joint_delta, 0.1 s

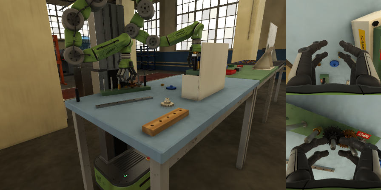R joints -73 -46 28 129 124 143 108, 127 -45 927, 0 0 -100, 2 100 0, 26, tips 19 -21 131, 18 21 131, -18 20 131, -18 -20 131. L joints 35 -38 88 61 122 145 -115, 364 396 1005, 0 0 -100, 92 -38 0, 30, tips 18 23 147, 18 -23 147, -18 -23 147, -18 23 147. Torso joints 807. Base. Camera 903 -686 1118, -68 68 -27, 71 70 -3

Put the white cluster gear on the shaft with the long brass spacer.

R498497508500493509495499t500501500i500499500m500500500r500500500 L500500500500500500500499t500499500i500500500m500500500r500500500 B500500500
